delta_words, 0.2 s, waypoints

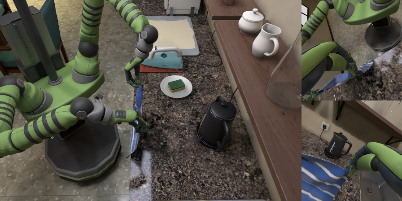R -47 751 494, 37 93 5, 93 -37 1, 0, tips 14 35 146, 24 45 145, 6 45 144. L -47 754 757, 27 93 -26, 96 -25 9, 0, tips 14 -35 146, 24 -48 144, 7 -49 144. Camera 991, 1 76 65, 100 -1 0

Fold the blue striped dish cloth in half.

R right 22 down 10 tipleft 2t502516498i496488494m500495498 L right 23 down 8 tipleft 1t501493499i498506498m500504498
